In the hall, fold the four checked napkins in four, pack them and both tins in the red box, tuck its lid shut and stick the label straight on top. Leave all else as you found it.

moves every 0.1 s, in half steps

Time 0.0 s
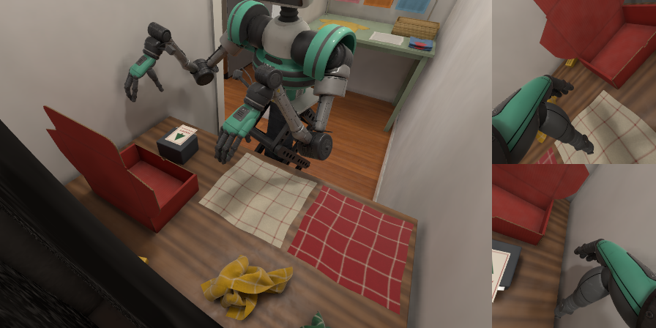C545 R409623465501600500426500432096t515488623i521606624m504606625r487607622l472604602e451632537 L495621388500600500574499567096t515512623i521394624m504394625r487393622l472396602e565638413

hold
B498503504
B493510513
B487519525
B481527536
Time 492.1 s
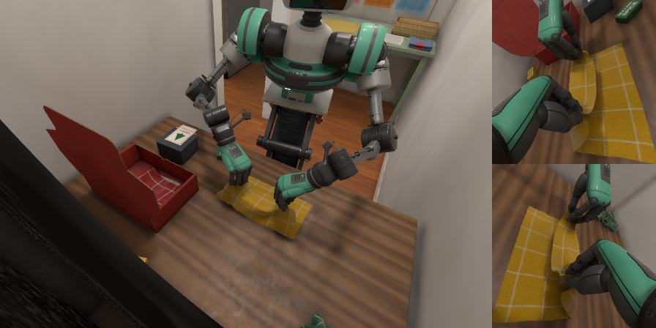C545 R502652383503600497561496421000t515537626i522551626m504550627r487547622l472549609e457627478 L535652364496600501599504484000t515464625i521450626m504452626r488453622l472452609e618628411

R513516523 L514516524
R513522523503498501500 L513520523
R516522523 L515522521502502499500
R516522523 L516522523501502497500
R516522523501498502500 L514524524
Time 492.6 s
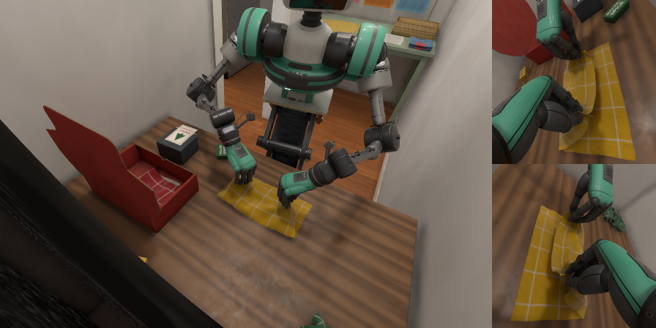C545 R506658389502600498562497422000t515537626i522551626m504550627r487547622l472549609e457629483 L539658370498600501598503482000t515464625i521450626m504452626r488453622l472452609e623632415

R514522524 L514522524499502498500
R512520521500496500500 L512520521
R510520518 L510520518500502500500
R510520515500496500500 L507520514
R510520515 L509520513500502500500
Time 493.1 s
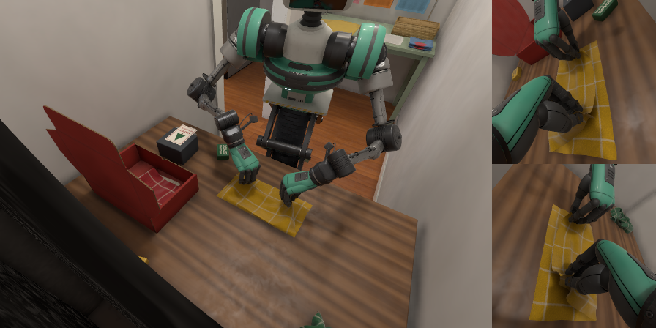C545 R509663395501600499565498424000t515537626i522551626m504550627r487547622l472549609e457631487 L541663375498600500598502481000t515464625i521450626m504452626r488453622l472452609e627634419

R507520514500498500500 L510520515
R507518514500498500500 L510518515500502500500
R506512508 L506512508
R502504503500498500500
hold
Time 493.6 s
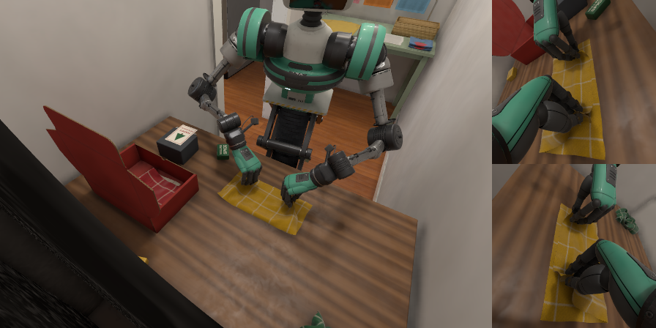C545 R511667397501600499566498425000t515537626i522551626m504550627r487547622l472549609e457632490 L543667378498600500598502480000t515464625i521450626m504452626r488453622l472452609e630635422

hold
hold
hold
R501502502500496500500 L502502503500502500500
R503506505499492498500 L503506505501506502500
R503506508499492498500 L503508505501508502500
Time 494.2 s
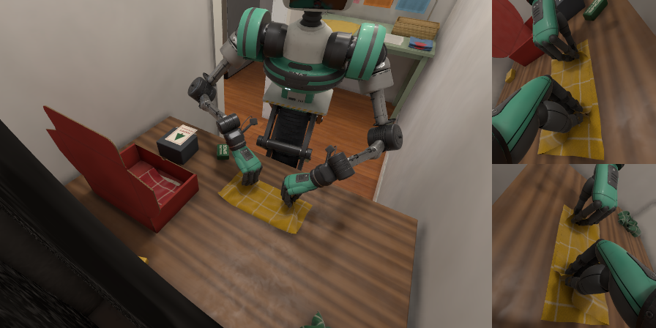C545 R511668398502600498569497427000t515537626i522551626m504550627r487547622l472549609e457632490 L544668378497600501597503477000t515464625i521450626m504452626r488453622l472452609e630635422

R503506508497492499500 L503508505501508502500
R503508505497492499500 L502510503499506503500
R501510502499494498500 L502510503499504503500
R501510502499496498500 L501510502501504502500
R501510502499496498500 L501510502501504502500
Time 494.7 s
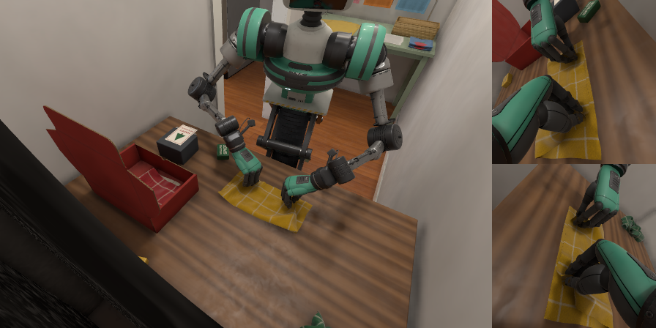C545 R511670399503600497573495431000t515537626i522551626m504550627r487547622l472549609e457632491 L544670379495600501596505472000t514463625i521450626m504452626r488453622l472452609e630636423

R501506502499496498500 L500508500501504502500
R500502500
hold
hold
R491500504t501512496i499495498m500497498r500503500l499503501 L508504497t501491497i499504499m500501499r500497500l499497501
R484500509t501497499i499510501m500511500r499514502l497515502 L516504491t501504499i500489502m499486501r499486502l497486502
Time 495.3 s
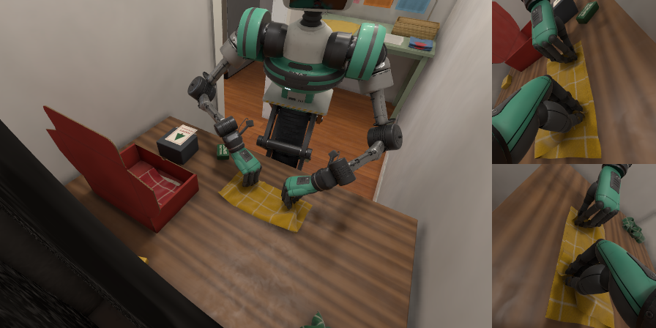C545 R510671399504600496574495432000t515538625i522552626m504551627r487549622l471551610e457632492 L545671378495600501596506471000t514463625i521449626m504451626r487451622l471449610e630636423

R481500511t500480500i499521501m500523501r499531502l499527501 L521504488t500519500i500473502m500474501r498471501l498473502
R481500511t500474499i499527499m500531500r500528500l501527499 L521502488t500525500i500473500m500475500r499470499l501473500
R479500512t500474499m500520499r501515498 L521500488t500521500i499483498m501485499r501481498
R480502514t500482498i500510499m500509498r501508498l502510498 L519500489t500513499i500488496m500489498r502492499l502492498
R488500508t500488498 L513500494t501509499i500494499l501495498
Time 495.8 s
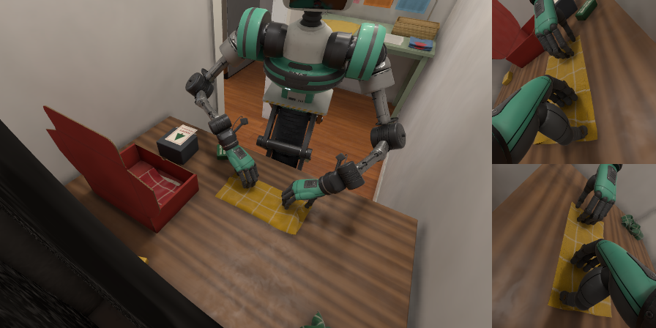C545 R505671402504600496574495432056t515510624i521580626m504581626r487580622l472582609e454630496 L550671376495600502596505471052t515488624i521420625m504421625r488419622l472419610e633635423

Li500497500r500499500
Lm500499500
Rt500507501i500496499m500497499r500496500l500496500
Rt501521501i500490499m501494499r500493500l500493500 Lt500501500
Rt502532497i500485498m501492499 Lt500499501
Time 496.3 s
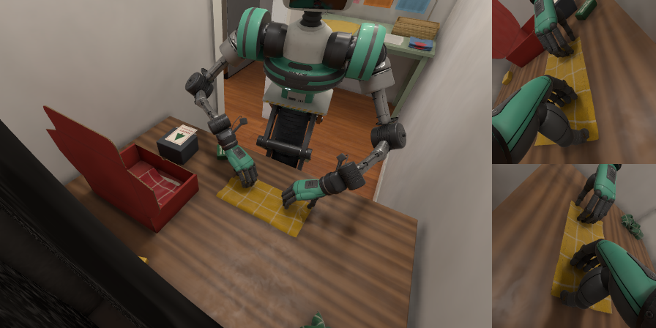C545 R505671402504600496574495432042t515518624i521574625m504576625r487577622l472578609e454630496 L550671375495600502596505471058t515492624i521419626m504419625r487418622l472416609e633635423

Rt502527496i500487498m500492499r500495500l500495500
Rt499488501i500510501m500506501r500506500l501505500 Lt500498501
Rl501505500 Lt499497500
R500498500m500508501l500505500 L500500500
R500492500i500504500l499503500 L500492500t499497500
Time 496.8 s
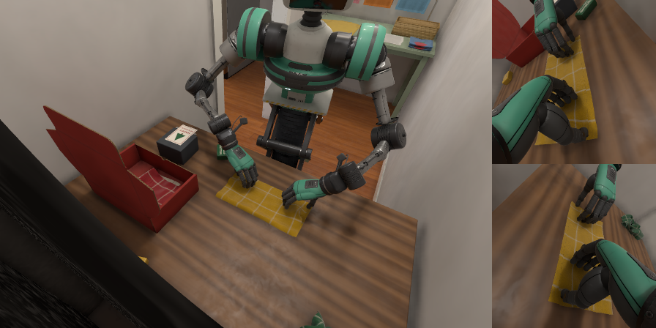C545 R505670402504600496574495432052t515514624i521580626m504581625r487581622l473582609e454630496 L550671375495600502596505471055t515489624i521419626m504419625r487418622l472416609e633635423

R500486500t500496500 L500486500
R500482500t500499500 L500480500t500499500
R499478498 L498478501500498500500
R499470491500502500500 L493470500500494500500
R497464485499504498500 L487464499501490502500
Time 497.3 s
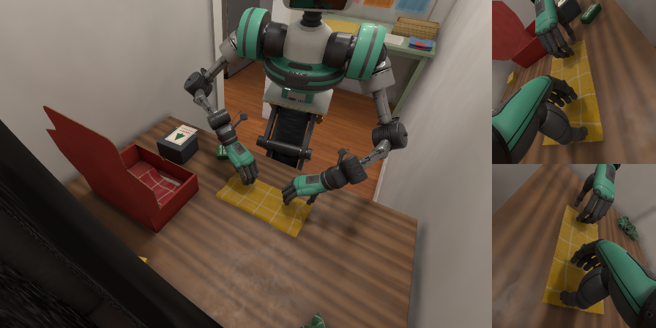C545 R505664401504600496573495432054t515512624i521581625m504581625r487582622l472583609e453629495 L549665375495600502596505474054t515488624i521419626m504419625r487418622l472416609e633634422

R496462481 L486460500501486502500
R496462481499502498500 L486460500499486503500
R496462481499504498500 L486462500499488503500
R496468483 L487466499501490502500
R498480489 L493480500
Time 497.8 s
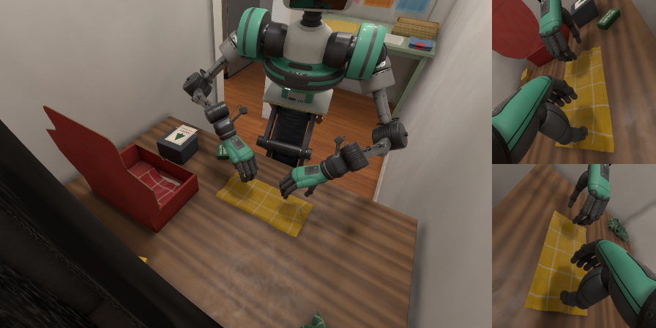C545 R504655396505600495571493430054t515512624i521581625m504581625r487582622l472583609e453627490 L546655375493600501599507485054t515488624i521419626m504419625r487418622l472416609e632633420

L498494501500498500500
hold
hold
R502504474501498502500 L490504510500504500500
R501508448501496502500 L480508516501510497500
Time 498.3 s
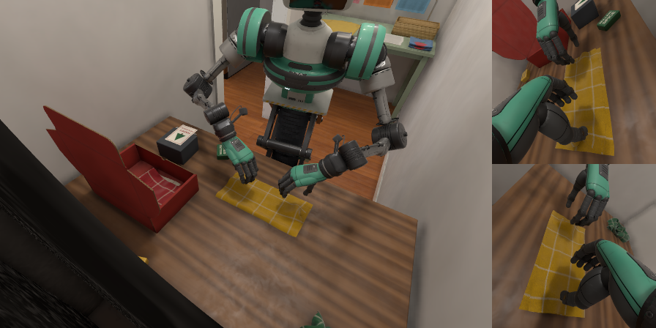C545 R504656393504600496572494431054t515512624i521581625m504581625r487582622l472583609e453627487 L544656377493600501598507483054t515488624i521419626m504419625r487418622l472416609e632633420

R500510437501494502500 L474510518499514496500
R500512440502494503500 L474510518498514497500
R500510440502494503500 L474510523499512498500
R505510441501494502500 L473510524501512497500
R524514450501494502500 L462516526499514496500
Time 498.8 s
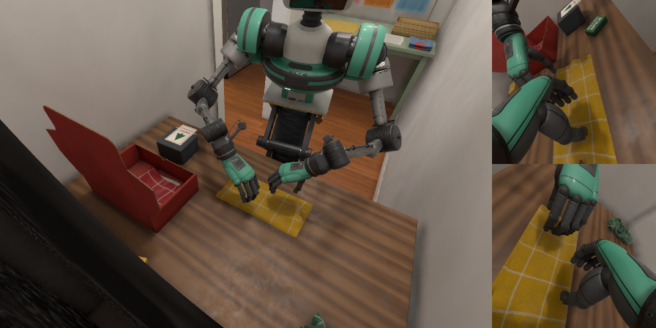C545 R505659377503600498576497435054t515512624i521581625m504581625r487582622l472583609e461626472 L537659382497600501596503471054t515488624i521419626m504419625r487418622l472416609e626634418

R543522461501496504500 L452522528498514497500
R554526465501496504500 L445526533498514497500
R552522467499496503500 L448522531498512497500
R532514480 L468514520499508498500
R513504494 L488504508
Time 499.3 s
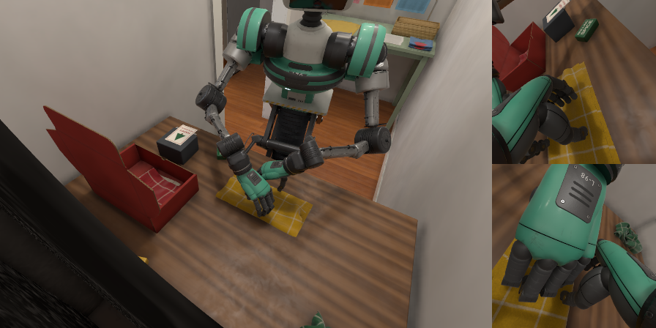C545 R516664369500600500578499437054t515512624i521581625m504581625r487582622l472584609e470626461 L526664388500600500592500461054t515488624i521419626m504419625r487418622l472416609e617635417

R500500500500500500500
hold
hold
R500518500 L500518500
R500534500 L500534500
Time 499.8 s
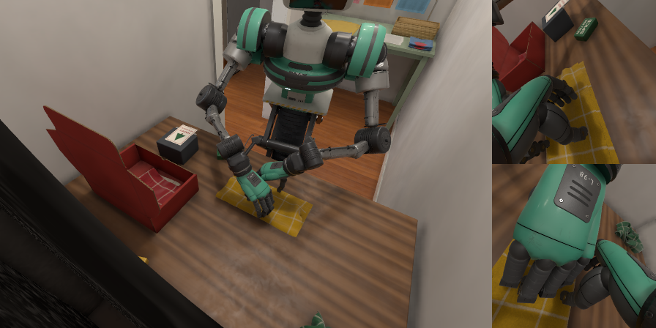C545 R516667369501600500578499438054t515512624i521581625m504581625r487582622l472584609e470626461 L526666389500600500592500461054t515488624i521419626m504419625r487418622l472416609e617635418

R501532502 L500534500
R501520502 L500520500
R501514502 L501514502
R500512500 L501512502
R500508500 L502508499
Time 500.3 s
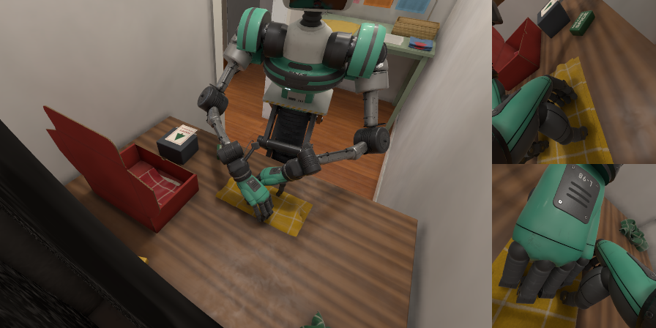C545 R516671369501600499578499438055t515512624i521581625m504581625r487582622l472584609e471628462 L526671389499600500592501461054t515488624i521419626m504419625r487418622l472416609e617637419

hold
Lt501500500
Rt501501500
Rt501504500i500497500m500497500r500497500l500497500 Lt500497500i500503500m500503500r500503500l500505500
Rt500506500i500495500m500495500r500495500l500494500 Lt500495500i500505500m500505500r500505500l500507500
Ri500495500m500495500r500495500 Lm500505500r500505500l500507500
Rt500505500i500495500m500495500r500494500l500494500 Lt500495500i500505500m500505500r500505500l500507500
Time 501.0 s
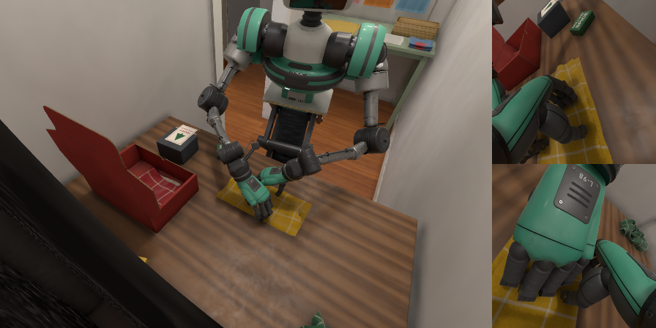C545 R516671369500600499578499438048t515514624i521577625m504577625r487577622l472578609e472628462 L526671389499600500592501461047t515484624i521422626m504423625r487423622l472423609e617637419

Rt500505500i500495500m500495500r500494500l500494500 Lt500496500i500505500m500505500r500506500l500507500
Ri500495500m500495500r500494500l500494500 Lt500496500i500505500m500505500r500506500l500506500
Rt500505500i500495500m500495500r500494500l501494500 Lt500496500i500506500m500505500r500506500l501506500
Rt500505500i500495500m500495500r500494500l501495500 Lt500495500i500506500m500505500r500506500l501505500
Rt500505500i500494500m500495500r500494500l500495500 Lt500495500i500506500m500505500r500506500l500505500
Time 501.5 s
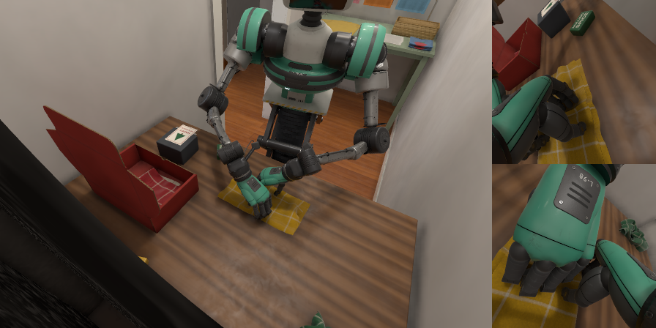C545 R516671369500600499578499438036t515518624i521570626m504569625r487568622l473569609e472628462 L526671389499600500592501462034t515479625i521428626m504431625r487432622l473433609e617637419

Rt500505500i500494500m500495500r500494500l500495500 Lt500495500i500506500m500505500r500506500l500504500
Rt500506500i500494500m500495500r500494500l500495500 Lt500495500i500506500m500505500r500506500l500504500
Rt500506500i500494500m500495500r500494500l500495500 Lt500495500i500507500m500505500r500506499l500504500
Rt500506500i500494500m500495500r500494499l500495500 Lt500494500i500507500m500505500r500506499l500504500
Rt499506500i500493500m500495500r500494499l500495500 Lt500494500i500507500m500505500r500506500l500504500
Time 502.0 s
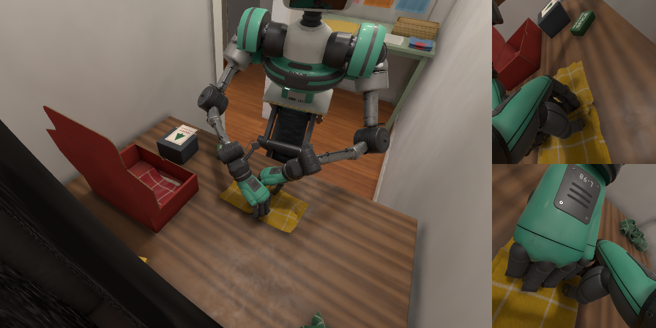C545 R516671369501600499578499438022t516524625i521561626m504561625r487558622l472561609e472628462 L526671389499600500592501462019t515472625i520437626m504439625r487440622l472440609e617636419

Rt499507500i500493500m500495500r500494500l500495500 Lt500494500i501507499m500505500r500505500l500504500
Rt499507500i500492500m500495500r500495500l500495500 Lt500494500i501508499m500505500r500506500l500504500
Rt499507500i500492499m500495500r500495500l500495500 Lt500493500i500507500m500505500r500506500l500504500
Rt499507500i500490498m500494500r500495500l500495500 Lt501493500i500506500m500505500r501506500l500504500
Rt499507500m500494500r500496500l500495500 Lt501492499i500507499m500506500r501506500l500504500
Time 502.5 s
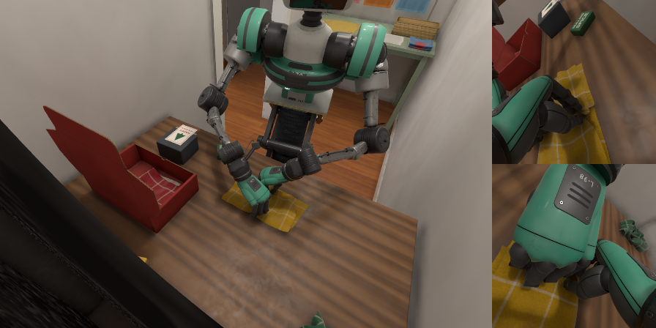C545 R516671369501600499578499438005t516533625i521552626m504553626r487549622l472553609e472628462 L526671389499600500592501461004t514465625i521447626m504446626r487448622l472446609e617636419

Rt499508499m500494499 Lt501491499i500507498m500506499l500504500
Rt499507498m500498499 Lt501495499m500507499r500504499l500504500
Rt499512496i499494497m500497498l501499500 Lt501490497m500503498
R497506499t500516495i499492497m500496498 Lt501485495i499508497m501504497
R497500499i499492497 L502500499t502482495i498509497
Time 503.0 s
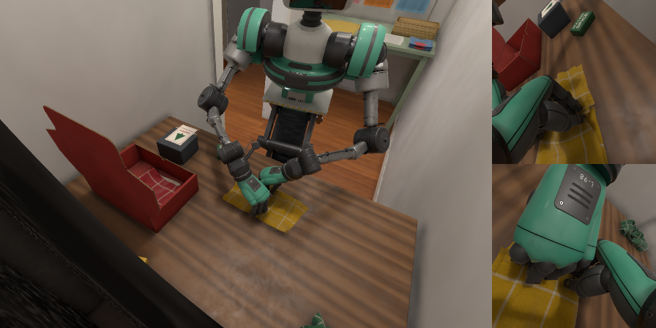C545 R516671369501600499578499438001t516534625i521549625m504551626r487547622l473549609e472628462 L526671389499600500592501461002t514465626i522449626m504449626r487451623l472451609e617636419

R497494499 L502494499m501505498r501504498
R499490498 L502490499
R500484500 L501484502t502483495
R500474500 L501476502
R498466501 L501468502
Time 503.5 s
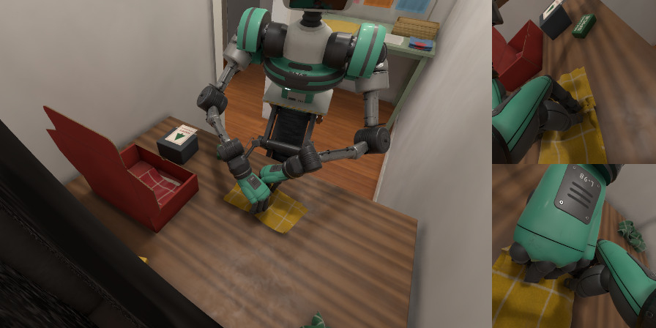C545 R516668369501600500578499438000t516534625i521549625m504550626r487547622l473549609e471627462 L526668389499600500592501461001t514464626i521448626m504449626r487451623l472451609e617636418

R498464501 L500464500
R500464500 L500464500
R499464498 L500464500
R500468500 L501468502
R500480500 L501480502
